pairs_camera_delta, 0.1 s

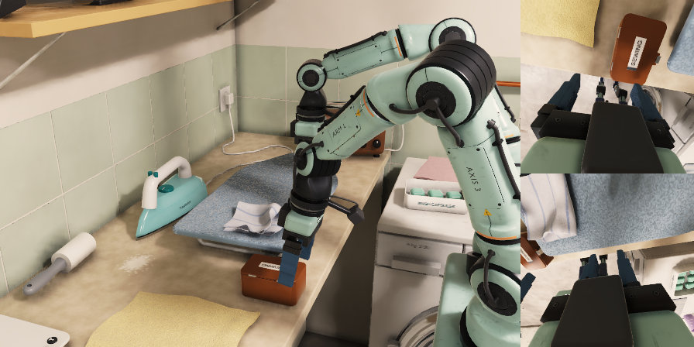R 118 -11 1332, 0 94 35, 37 -32 87, 36. L 66 173 1060, -15 90 41, 36 -34 87, 94. Camera 654, -1 -93 -37

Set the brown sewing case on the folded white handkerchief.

R: position x=+39 y=-18 z=+28 rotation rx=+1.0 ry=+0.2 rz=-0.6 | L: position x=-2 y=-14 z=+39 rotation rx=+0.7 ry=-0.2 rz=-0.1
